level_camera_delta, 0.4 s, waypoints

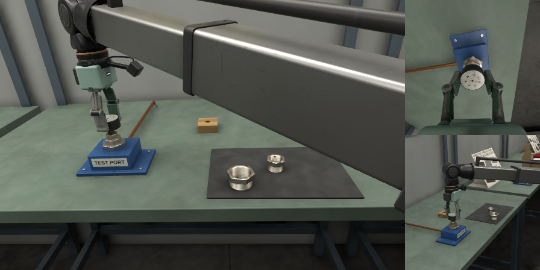R -235 235 586, 1 100 0, -19 0 -98, 48. Base. Camera 354, -3 44 90, 100 6 0

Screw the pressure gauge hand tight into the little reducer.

R499501500500542500515 B500500500
